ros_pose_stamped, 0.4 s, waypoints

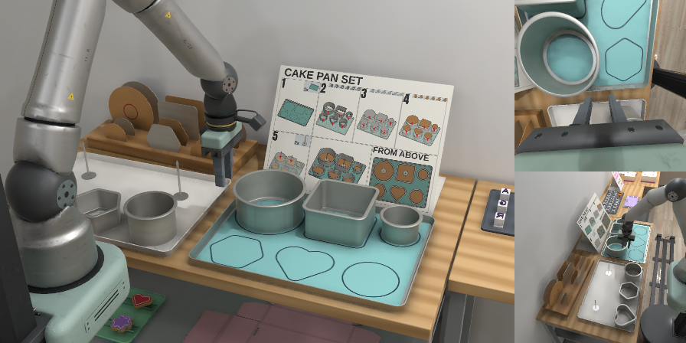R 432 -155 973, -3 0 -100, -100 0 3, 30. Base. Camera -776 -733 1736, 81 33 -49, 36 -93 -3
pose: {position: {x: 0.4318, y: -0.1548, z: 0.9728}, orientation: {x: 0.706, y: -0.708, z: -0.011, w: 0.013}}
gripper: {position: 0.0304}
base: {forward: 0.0000, left: 0.0000, turn_left: 0.000}

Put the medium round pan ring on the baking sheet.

pose: {position: {x: 0.4122, y: -0.0180, z: 0.9545}, orientation: {x: 0.706, y: -0.707, z: -0.025, w: 0.025}}
base: {forward: 0.0000, left: -0.0002, turn_left: 0.000}
